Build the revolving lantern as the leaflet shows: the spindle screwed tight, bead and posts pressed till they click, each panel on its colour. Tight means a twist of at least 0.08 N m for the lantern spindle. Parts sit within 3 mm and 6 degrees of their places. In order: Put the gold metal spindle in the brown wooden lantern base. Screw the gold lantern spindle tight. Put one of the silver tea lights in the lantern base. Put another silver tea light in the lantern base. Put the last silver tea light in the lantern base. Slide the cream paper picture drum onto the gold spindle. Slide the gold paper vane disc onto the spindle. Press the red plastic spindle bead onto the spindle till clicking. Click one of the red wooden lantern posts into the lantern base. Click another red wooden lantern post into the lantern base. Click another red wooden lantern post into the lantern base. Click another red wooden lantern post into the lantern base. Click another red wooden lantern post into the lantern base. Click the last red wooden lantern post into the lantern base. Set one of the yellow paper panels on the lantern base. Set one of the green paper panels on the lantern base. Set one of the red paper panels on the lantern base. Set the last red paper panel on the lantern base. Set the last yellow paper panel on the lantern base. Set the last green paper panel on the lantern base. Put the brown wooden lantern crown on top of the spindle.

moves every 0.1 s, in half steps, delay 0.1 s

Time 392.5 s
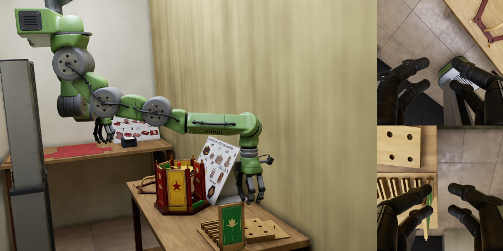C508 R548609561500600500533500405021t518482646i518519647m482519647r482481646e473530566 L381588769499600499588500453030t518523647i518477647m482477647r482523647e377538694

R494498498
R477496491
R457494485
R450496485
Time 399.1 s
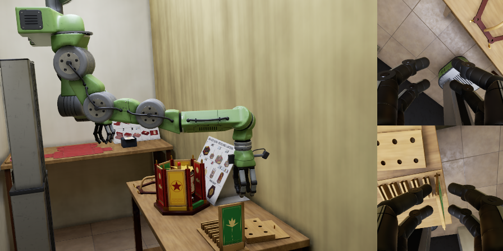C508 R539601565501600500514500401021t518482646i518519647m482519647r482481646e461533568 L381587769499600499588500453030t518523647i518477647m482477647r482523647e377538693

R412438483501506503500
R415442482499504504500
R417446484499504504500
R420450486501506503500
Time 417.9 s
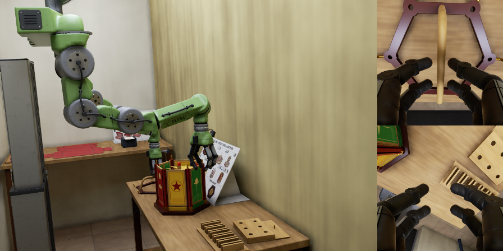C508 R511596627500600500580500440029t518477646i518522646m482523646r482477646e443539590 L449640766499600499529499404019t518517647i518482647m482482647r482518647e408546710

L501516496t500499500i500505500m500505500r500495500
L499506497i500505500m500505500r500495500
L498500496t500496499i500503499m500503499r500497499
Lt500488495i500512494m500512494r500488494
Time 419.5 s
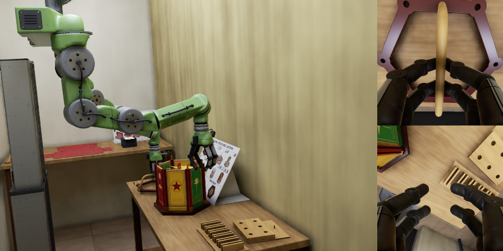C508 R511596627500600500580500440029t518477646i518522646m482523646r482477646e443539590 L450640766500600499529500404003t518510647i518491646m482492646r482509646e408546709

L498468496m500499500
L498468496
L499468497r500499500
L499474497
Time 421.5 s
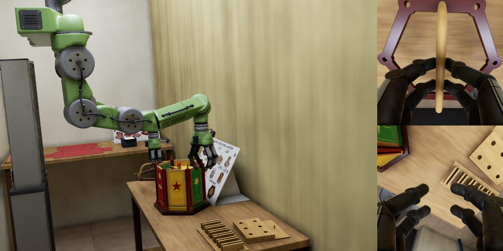C508 R511596627500600500580500440029t518477646i518522646m482523646r482477646e443539590 L450620760500600501528501404004t518510646i518490646m482490647r482510646e402546698

L505420457497500501500
L505418455t500499500
L503420453r500499500
L505422450500498500500
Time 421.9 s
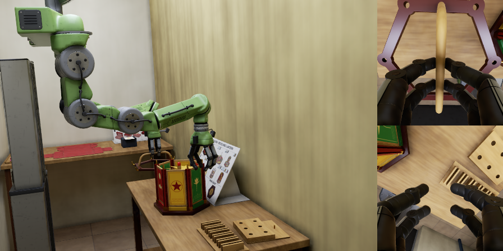C508 R511596627500600500580500440029t518477646i518522646m482523646r482477646e443539590 L451603752501600501528500404004t518510647i518490647m482490647r482510646e400543692

L508424447
L513430443
L519436440497498501500t500499499e500464478
L527444433i500501499e503462478
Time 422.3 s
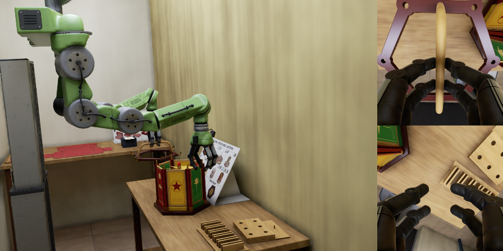C508 R511596627500600500580500440029t518477646i518522646m482523646r482477646e443539590 L454588740501600501529501404004t518510647i518490647m482490647r482510647e398537686

L534452426497496501500
L539464422t500499500
L542476422500496500500
L542486422500496500500
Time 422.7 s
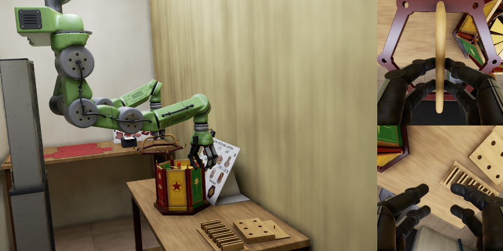C508 R511596627500600500580500440029t518477646i518522646m482523646r482477646e443539590 L462579725501600501531500405004t518510646i518490646m482490647r482510647e399534680

L543492420
L546498420497498501500
L546502420497496501500
L546504420
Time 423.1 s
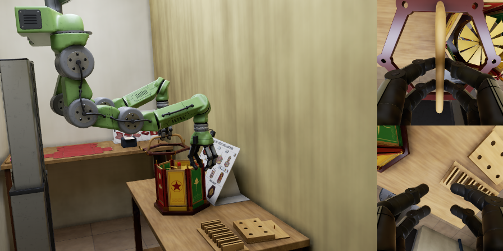C508 R511596627500600500580500440029t518477646i518522646m482523646r482477646e443539590 L472578708501600500533500406004t518509647i518490646m482490647r482510647e403534676

L545504421500498500500i500502500
L539504432500498500500
L532506444
L525506457497498501500
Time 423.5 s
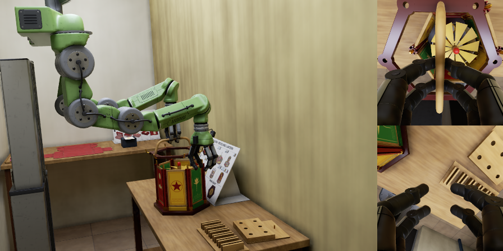C508 R511596627500600500580500440029t518477646i518522646m482523646r482477646e443539590 L481579693500600501535501406003t518509647i518490647m482490647r482510647e409535673

L517506468
L507508483
L500508493t500500499
L499506497t500500499i500501499
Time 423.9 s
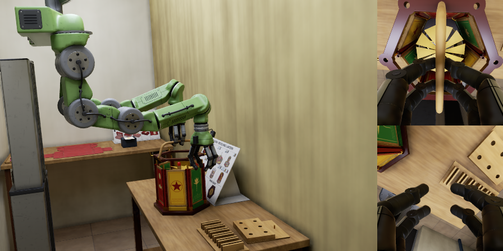C508 R511596627500600500580500440029t518477646i518522646m482523646r482477646e443539590 L485581688499600500536500407003t518509647i518490647m482490647r482510647e411536672

L499506497t500500499
L498504499t500500501
L500500500
hold
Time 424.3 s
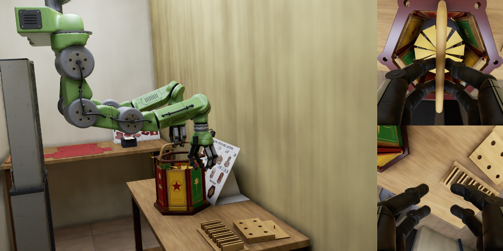C508 R511596627500600500580500440029t518477646i518522646m482523646r482477646e443539590 L485583687499600500536500407004t518510647i518491646m482490647r482510647e411536672

L498498499
Lr500500499
hold
hold
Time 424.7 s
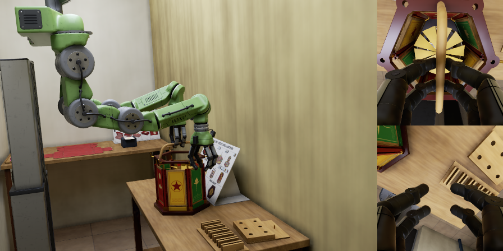C508 R511596627500600500580500440029t518477646i518522646m482523646r482477646e443539590 L485583687499600500536500407004t518510647i518491646m482490647r482510646e411536672

Lm500501500
L497498501m500499500r500500501
Li500499500m500499500
Li500499500
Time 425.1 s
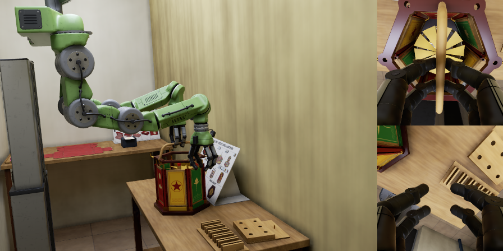C508 R511596627500600500580500440029t518477646i518522646m482523646r482477646e443539590 L485583687499600500536500407004t518510647i518491646m482490647r482511647e411536672

Lt500499499m500501500
Li500501500
hold
Lr500499499
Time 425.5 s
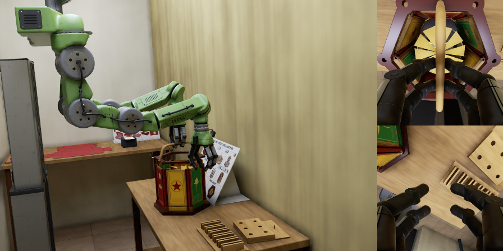C508 R511596627500600500580500440029t518477646i518522646m482523646r482477646e443539590 L485583687499600500536500407005t518510647i518489647m482490647r482511647e411536672

hold
hold
Lr500498499
L496498499
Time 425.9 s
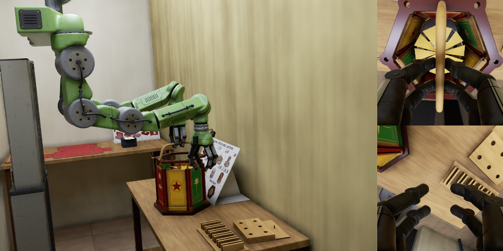C508 R511596627500600500580500440029t518477646i518522646m482523646r482477646e443539590 L485583687499600500536500407004t518510647i518490647m482490647r482511647e411536672

L493500500
L492502502i500502500m500502499
L494502501
L496502499
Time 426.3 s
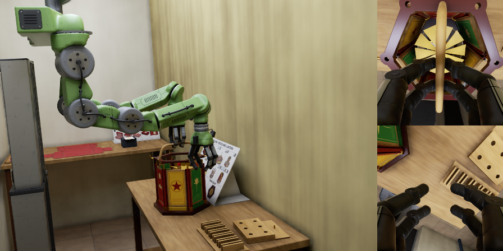C508 R511596627500600500580500440029t518477646i518522646m482523646r482477646e443539590 L484584688499600500536500407004t518510647i518490647m482490647r482510646e410537672

L497502498r500498500
L497502498i500501499
L497502498
L497504498
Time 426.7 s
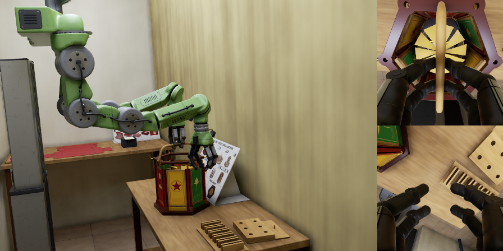C508 R511596627500600500580500440029t518477646i518522646m482523646r482477646e443539590 L484584688499600500536500407004t518510647i518490647m482490647r482510647e410537672

L498506499
L497508501
L497512501
L496514499m500501500r500499500
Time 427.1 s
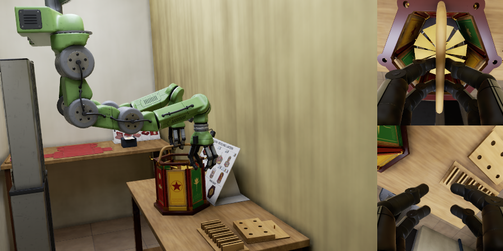C508 R511596627500600500580500440029t518477646i518522646m482523646r482477646e443539590 L484586688499600500536500407003t518510646i518491646m482491646r482509647e410539672

L497514501i500499500m500499500r500501500
L497514501
L498512499
L497510498
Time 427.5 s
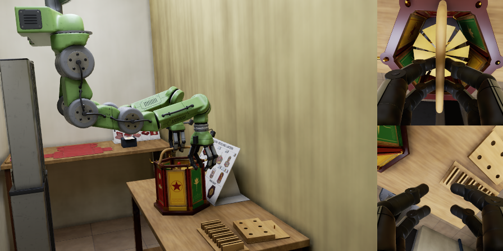C508 R511596627500600500580500440029t518477646i518522646m482523646r482477646e443539590 L484590688499600499536500407004t518510646i518490646m482490646r482510647e410540672

hold
hold
hold
L497500501t500505500i500496500m500496500r500504500
Lt500512500i500490500m500490500r500510500
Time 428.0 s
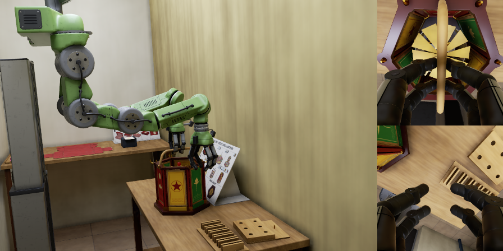C508 R511596627500600500580500440029t518477646i518522646m482523646r482477646e443539590 L484591688499600500536500407004t518510646i518490646m482490646r482510647e409541672

L497498501t500512500i500490500m500489500r500510500
L498494499t500507500
L498478499t500501500r500504500
L498460499
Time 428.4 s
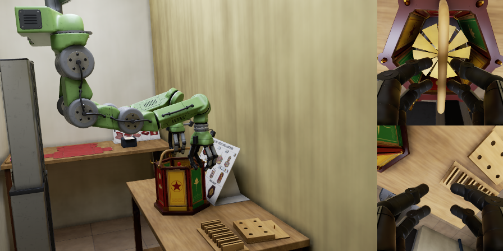C508 R511596627500600500580500440029t518477646i518522646m482523646r482477646e443539590 L484590688499600499536500407026t518522646i518480646m482480646r482520647e409540672

L495452504
L493454514
L482470536
L472486561
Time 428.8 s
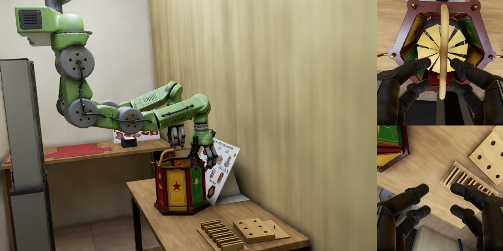C508 R511596627500600500580500440029t518477646i518522646m482523646r482477646e443539590 L483581690500600500536500407026t518521647i518480646m482479646r482521647e409535673

L464498580
L465500590
L463504589
L464504580
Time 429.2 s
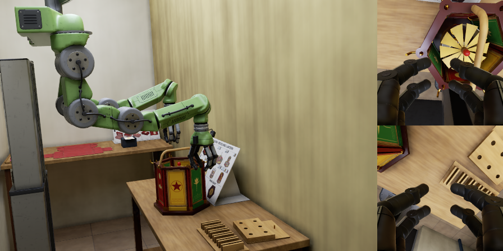C508 R511596627500600500580500440029t518477646i518522646m482523646r482477646e443539590 L476580708500600499536499407026t518521646i518480646m482479646r482521647e406535679

L468504563
L478502543
L488500521
hold
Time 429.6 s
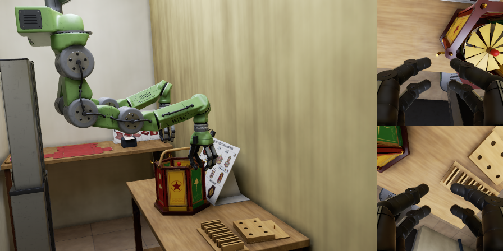C508 R511596627500600500580500440029t518477646i518522646m482523646r482477646e443539590 L470582720500600499536499407026t518521646i518480646m482479646r482521647e405534682

hold
hold
hold
hold
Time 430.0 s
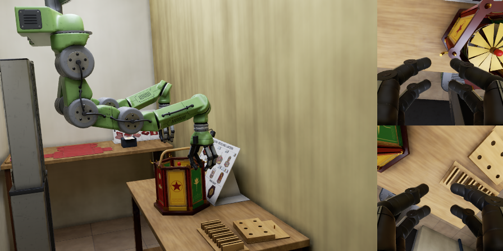C508 R511596627500600500580500440029t518477646i518522646m482523646r482477646e443539590 L470582720499600499536500407026t518521646i518480646m482479646r482521647e405534682

hold
hold
hold
hold
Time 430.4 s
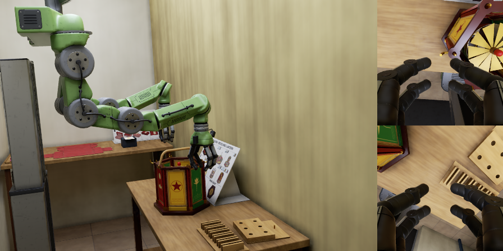C508 R511596627500600500580500440029t518477646i518522646m482523646r482477646e443539590 L470582720499600500536500407026t518521646i518480646m482479646r482521647e405534682

hold
hold
hold
hold
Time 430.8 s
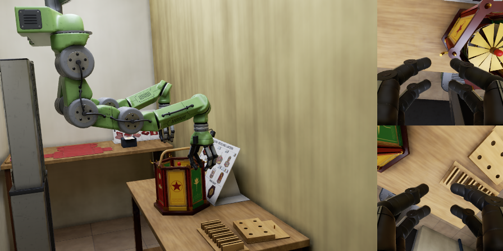C508 R511596627500600500580500440029t518477646i518522646m482523646r482477646e443539590 L470582720499600500536500407026t518521646i518480646m482479646r482521647e405534682

done
